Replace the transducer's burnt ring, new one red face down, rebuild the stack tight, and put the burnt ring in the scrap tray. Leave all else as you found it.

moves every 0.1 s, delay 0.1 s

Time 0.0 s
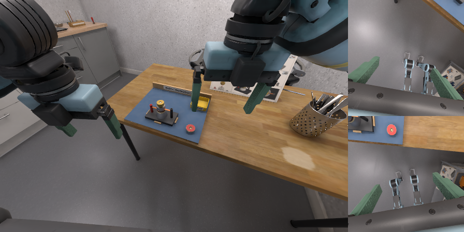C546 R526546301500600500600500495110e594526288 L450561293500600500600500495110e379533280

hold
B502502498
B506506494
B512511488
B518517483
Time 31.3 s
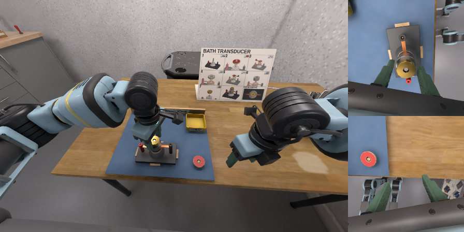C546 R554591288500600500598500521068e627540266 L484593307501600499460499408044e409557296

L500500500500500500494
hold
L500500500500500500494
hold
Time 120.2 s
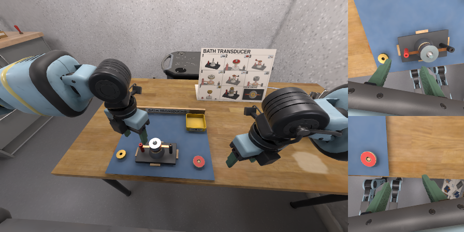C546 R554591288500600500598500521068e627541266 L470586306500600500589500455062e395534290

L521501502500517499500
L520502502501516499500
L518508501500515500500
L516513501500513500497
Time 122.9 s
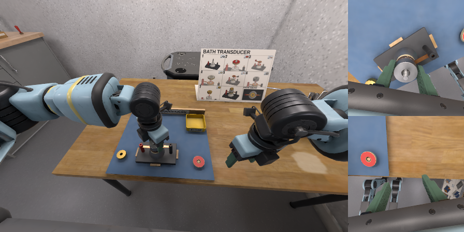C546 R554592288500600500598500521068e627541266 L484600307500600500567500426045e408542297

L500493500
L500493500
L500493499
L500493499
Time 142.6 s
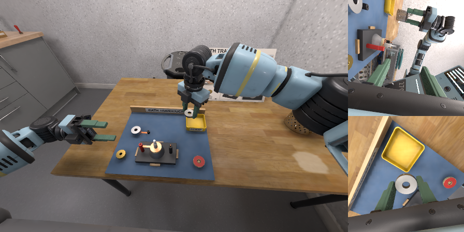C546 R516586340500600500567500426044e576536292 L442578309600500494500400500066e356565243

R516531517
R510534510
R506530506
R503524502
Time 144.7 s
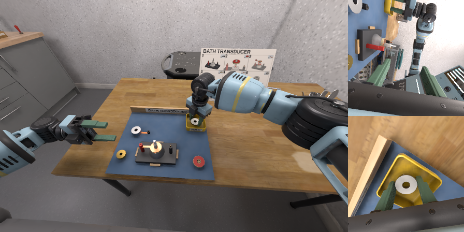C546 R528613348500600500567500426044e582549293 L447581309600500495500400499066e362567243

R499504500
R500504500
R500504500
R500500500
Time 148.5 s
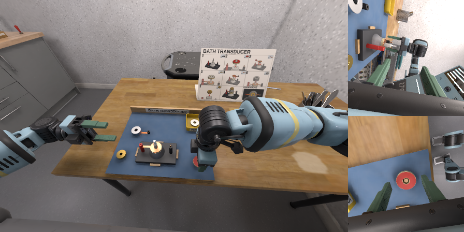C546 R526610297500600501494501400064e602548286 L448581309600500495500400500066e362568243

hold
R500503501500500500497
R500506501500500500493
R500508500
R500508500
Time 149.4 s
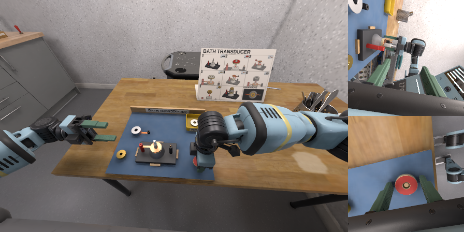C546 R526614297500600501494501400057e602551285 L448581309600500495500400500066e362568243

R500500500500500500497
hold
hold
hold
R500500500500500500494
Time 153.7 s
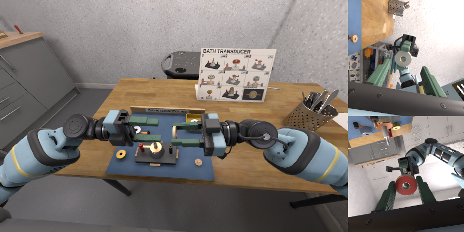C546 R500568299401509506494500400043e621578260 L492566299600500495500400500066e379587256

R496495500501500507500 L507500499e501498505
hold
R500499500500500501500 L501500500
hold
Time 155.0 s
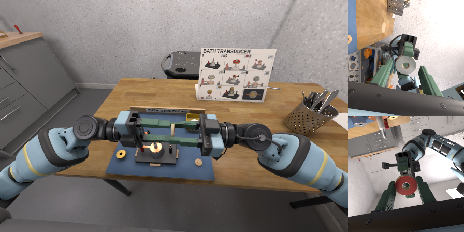C546 R499566299400501506494500400043e618584258 L500566298600500494500400500057e383587262

hold
hold
hold
L501500500500500500496
L502500500500500500495
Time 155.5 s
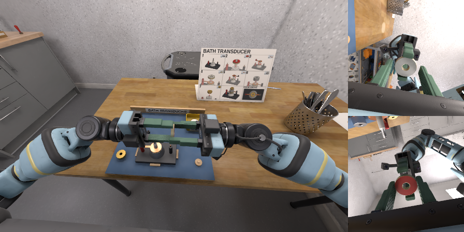C546 R499566299400501506494500400043e618584258 L501566298600500495500400499057e383587262

hold
L501500500
hold
hold
hold
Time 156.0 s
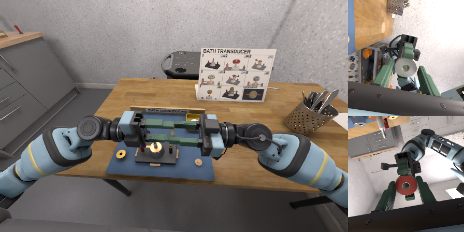C546 R499566299400501506494500400043e618584258 L501566298600500495500400500052e384587263

L500500500500500500493
hold
hold
L500500500500500500493
hold
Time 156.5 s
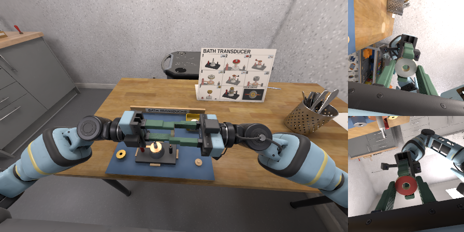C546 R499566299400501506494500400043e618584258 L501566298600500494500400500045e384587263

hold
hold
L500500500500500500493
L500500500500500500504
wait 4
R500500499500500500523
hold
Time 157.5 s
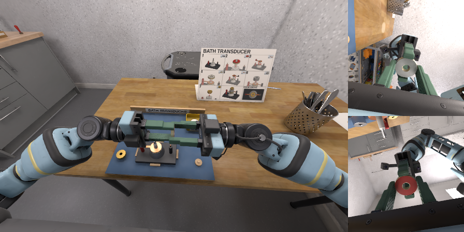C546 R499566299400501506494500400044e618585258 L501566298600500494500400500043e384587263

R500500500
hold
hold
hold
R502500500 L497500501502500503500
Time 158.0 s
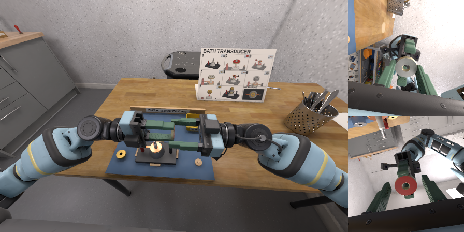C546 R499566299400501506494500400066e618585258 L501566298600500494500400500043e384587263

R505500500 L493501502503500506500
R509500499 L489503503505500509500
R512500499e508497492 L487505505507501512500
R513500499 L489506504507503513500
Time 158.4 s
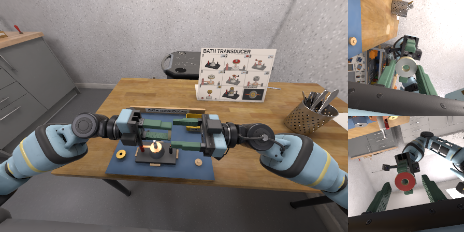C546 R502566299400501506494500400066e620584255 L498567300599511495510401493043e380581264

R513501499 L493507503507505514500
R513502500 L496506502507506514500
R513502500 L497505501506506514500
R511504500500500499500 L496505501506506514500
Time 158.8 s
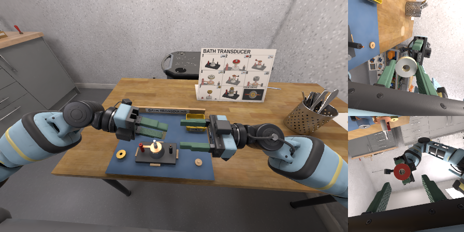C546 R507566299400501506494500400066e623584252 L495569301595529490527405483043e380575268

R509505501500500497500 L496505501506506515500
R507507501499500496500 L496505502506506515500
R506508501499500495500 L496506502506506514500
R506508501500500494500 L496505502506506514500e508483515
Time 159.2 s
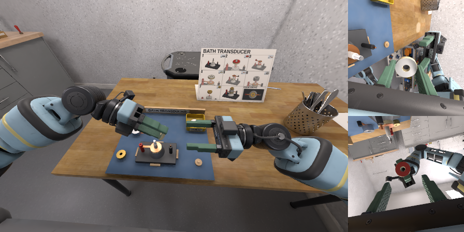C546 R511569299400504506494500400066e625583250 L493572301585550486545416472043e382569275

R505508501500500494500 L496505502506507514500
R504509500500500495500 L496505502506507514500
R505510501500500495500 L496506502506506514500
R505509501500500495500 L495505502506506514500
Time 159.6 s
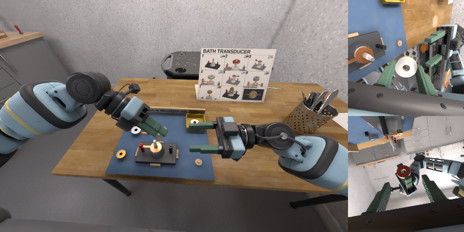C546 R513572299401513506494500400066e627580249 L492574302571568483558430459043e387563281

R504509501500500494500 L495505502506506514500
R504509500499500494500 L495505503506506514500
R505509500499500495500 L495505503507506515500
R505510501500500495500 L496504502507507515500
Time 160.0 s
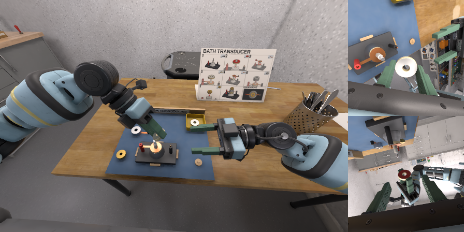C546 R515576299402521506494500400066e629577250 L490577303553583485567447448043e392557287

R505510501500500494500 L496504503506507514500
R504509501500500494500 L495504503506506514500
R504509501499500495500 L495504503506506514500
R505509501500500495500 L495504503506506514500
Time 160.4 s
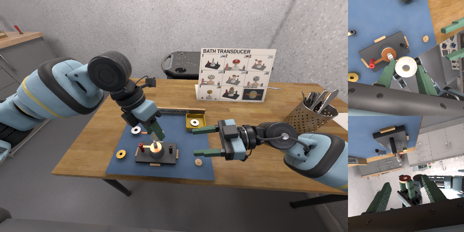C546 R517581300404529506494500400066e630575250 L487579304533594489571468437043e399551292

R505509501500500494500 L495503503506506514500
R505509501500500494500 L495503503506506514500
R505509501499500495500 L495505502506506514500e515486507
R504509500499500495500 L496510503505505510500
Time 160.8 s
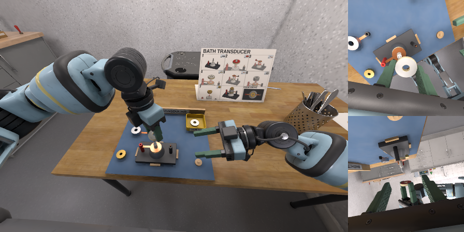C546 R519584300407536506494501400066e631573250 L485580306511599496569489429043e406546296

R503507500500500496500 L497515503503503506500
R502505500500500497500 L498518502
R502503500500500498500 L499515501
R501502500 L500509500
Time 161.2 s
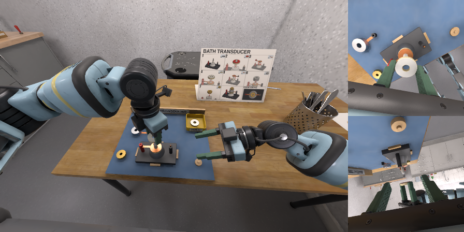C546 R520588300409542506494500400066e631572250 L484586307500600500566500425043e409546297

hold
R500500500
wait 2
L500501500
L500502500
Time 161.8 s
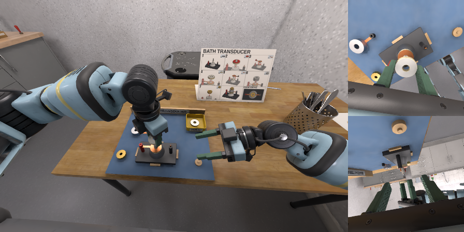C546 R521588300410543506494500400066e631572250 L484589307501600500566500425043e408547297

L499503500
L499504500
L500505500
L500506500
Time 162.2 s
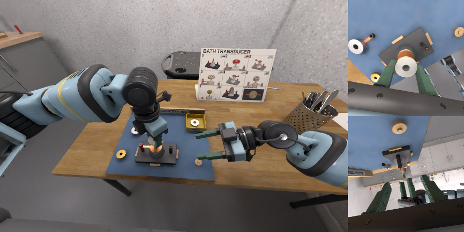C546 R521588300410543506494500400066e631572250 L484590307501600500566500425043e408548297

L500506500
L500505500
L500505500
L500505500
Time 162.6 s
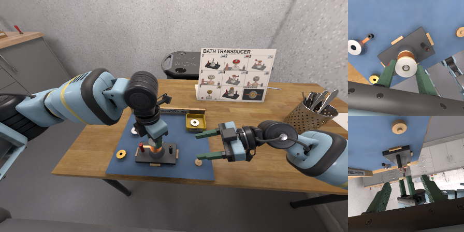C546 R521588300410543506494500400066e631572250 L484593307501600500566500425043e408549296

L500505500
L500504500
L499503500
L500502500
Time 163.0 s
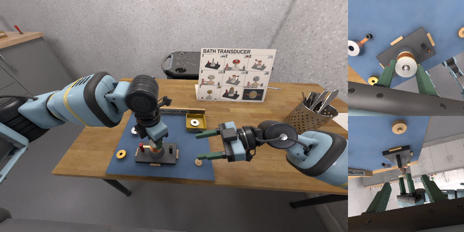C546 R521588300410542506494500400066e631572250 L484595307501600500566500425043e408551296

L500501500
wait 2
L500501500
L500502500
L500503500
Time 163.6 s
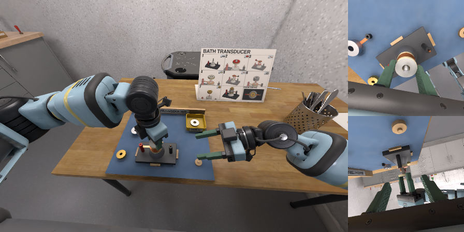C546 R521588300410542506494500400066e631572250 L484595307501600500566500425043e408551296

L500504500
L500505500
L500500500
hold
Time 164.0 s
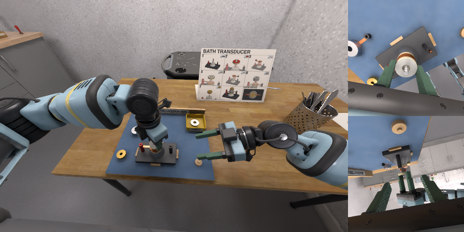C546 R521588300410543506494500400066e631572250 L484597307501600500566500425043e408552296

hold
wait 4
L501500500
L501501500
L501502500
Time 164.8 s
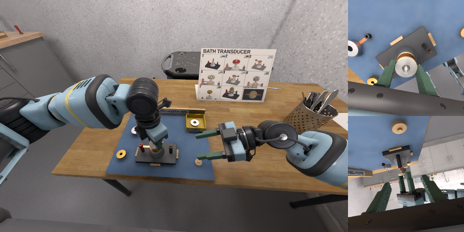C546 R521588300410543506494500400066e631572250 L484596307501600500566500425043e408552296

L500503500
hold
L500502500
L501502500
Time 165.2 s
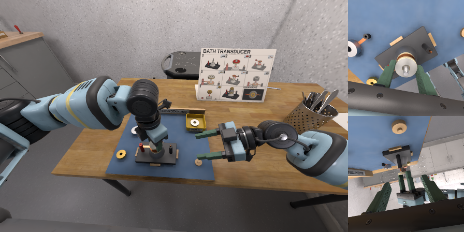C546 R521588300410542506494500400066e631572250 L484597307501600500566500425043e408552296

L501502501
L500502501
L501502500
L501502500
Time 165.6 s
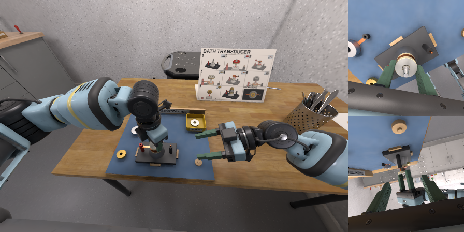C546 R521588300410543506494500400066e631572250 L484598307501600500566500425043e408553296

L501502500
L500502500
L500502500
L501502500
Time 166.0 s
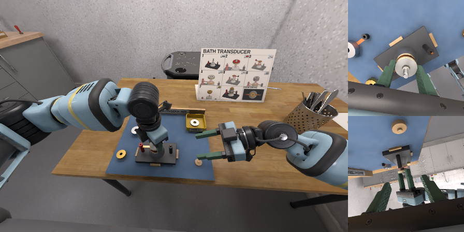C546 R521588300410543506494500400066e631572250 L484599307501600500566500425043e408553296

L501502500
L501502501
L500503500
hold
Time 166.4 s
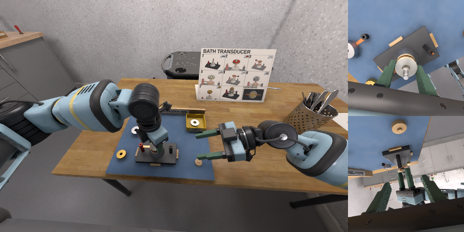C546 R521588300410543506494500400066e631572250 L484600307501600500566500425043e408554296

L501502500
L501502500
L501502501
L500502501
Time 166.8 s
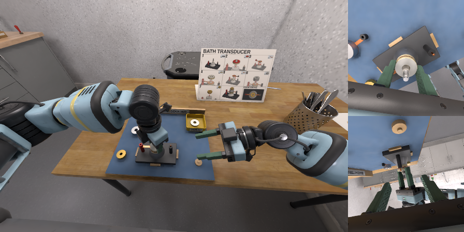C546 R521588300410543506494500400066e631572250 L484601307500600500566500425043e408554296

L500502500
L501503500
hold
L501502501
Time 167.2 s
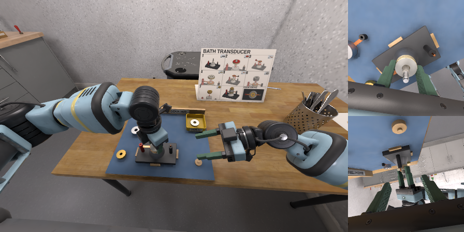C546 R521588300410543506494500400066e631572250 L484602307501600500566500425043e408555296

hold
L500502500
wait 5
L500502499
hold
L499502500
L499502501
L500502501
L501502501
hold
L501502500
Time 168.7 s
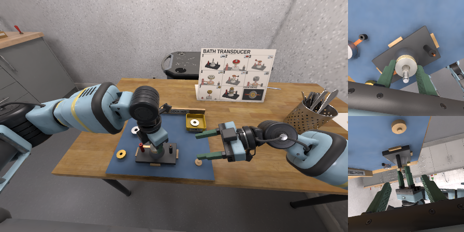C546 R521588300410543506494500400066e631572250 L484602307501600500566500425043e408555296

hold
L502502499
L501502499
hold
L500502498
hold
L499502498
L499502499
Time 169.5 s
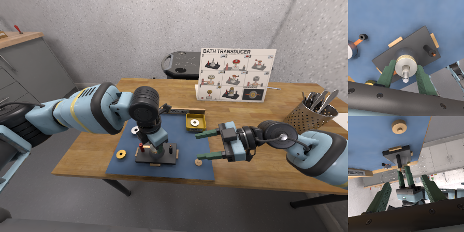C546 R521588300410542506494500400066e631572250 L484602307501600501566500425043e407555295

L498502499
L498502500
L498502501
L499503502
L499502502
L499502503
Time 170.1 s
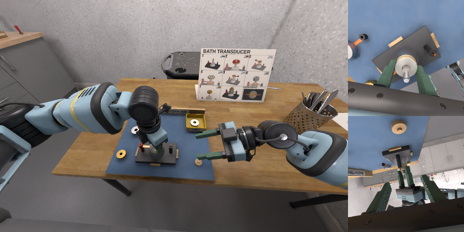C546 R521588300410542506494500400066e631572250 L483602307501600500566500425043e407555296

L501502503
hold
L502502503
hold
L502502502
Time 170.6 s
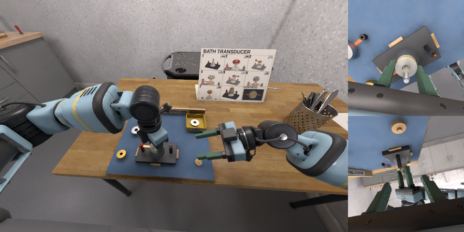C546 R521588300410543506494500400066e631572250 L484602307500600500566500425043e408555296

L502502501
L501502500
L500501499
hold
L499502499
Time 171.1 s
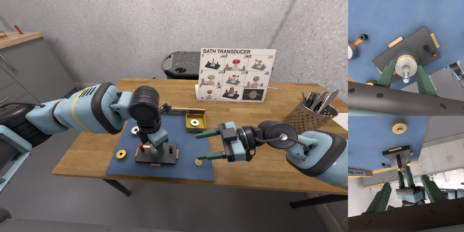C546 R521588300410542506494500400066e631572250 L484602307501600500566500425043e408555296

L498502499
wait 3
L499502499
L499502498
L499502497
L498503496
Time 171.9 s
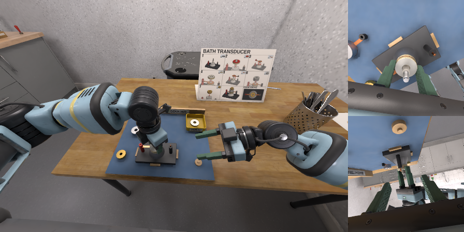C546 R521588300410542506494500400066e631572250 L483602307501600501566500425043e407555295

hold
L500500500500500500500
hold
hold
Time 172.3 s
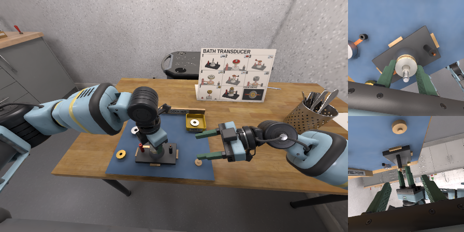C546 R515586299410542506493500400066e624570248 L478599306501600501565500424043e401553295

hold
hold
L500500499500500500515
L500500499500500500514
hold
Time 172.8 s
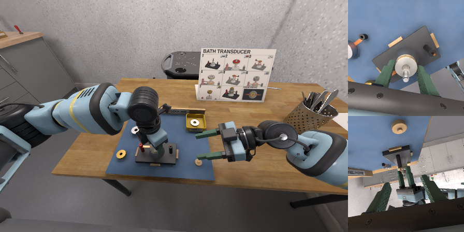C546 R521588300410542506494500400066e631572250 L484602306501600501566500425055e407555295

hold
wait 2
L500491501
L500481501499500501503
L500470500
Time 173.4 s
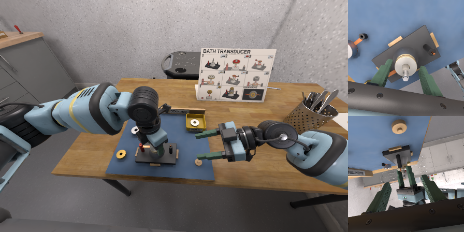C546 R521588300410543506494500400066e631572250 L484600307501600501566500425057e407555295

L498465502
L488471512
L478483523499499501500e484483495
L472495529e482488493
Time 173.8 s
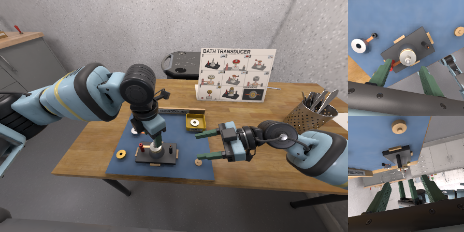C546 R521588300410542506494500400066e631572250 L481587309500600501566500425060e407548296

L470502531500500500500e480496491
L469506532
L469507532
L472514529
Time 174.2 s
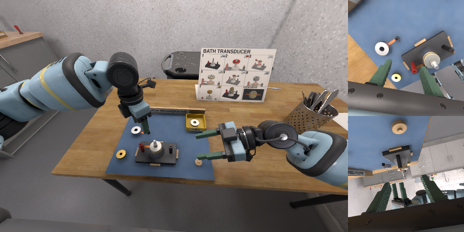C546 R521588300410542506494500400066e631572250 L469587322500600499567499425060e399545293

L475522525
L482533518
L489539511
L495539505
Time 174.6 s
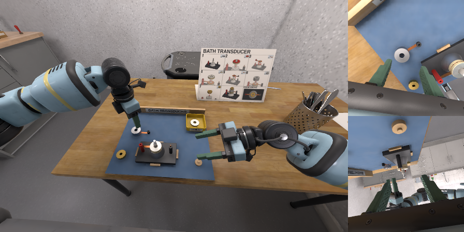C546 R521588300410543506494500400066e631572250 L458596333500600499567499425060e395549290

L498534501501500500497e500512498
L500526500500500500497
L500518500500500500500
L501509500
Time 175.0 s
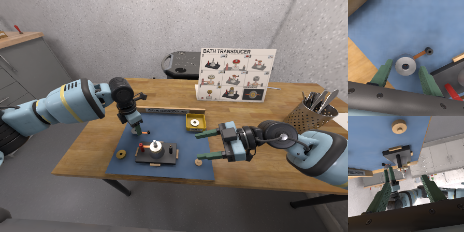C546 R521588300410543506494500400066e631572250 L457611334500600499567500425057e394555289

hold
L500500500
hold
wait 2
L500502500
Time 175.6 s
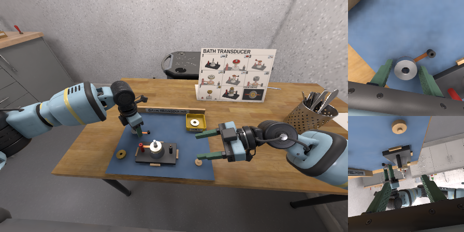C546 R521588300410542506494500400066e631572250 L457614334500600500566500425057e395557289

L500503500
L500504501
L500504501
L500505500
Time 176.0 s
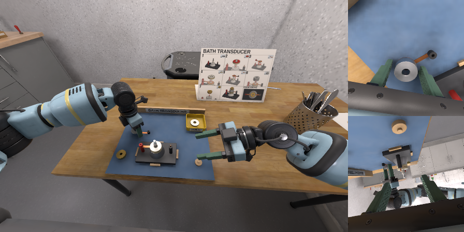C546 R521588300410542506494500400066e631572250 L457615334500600500566500425057e395557289

L499504500
L499504500
L500500500
hold
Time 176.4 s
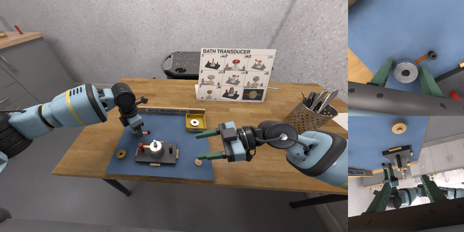C546 R521588300410542506494500400066e631572250 L457615334500600500566500425057e395558289

L500500500500500500497
hold
hold
hold
L499500500500500500460
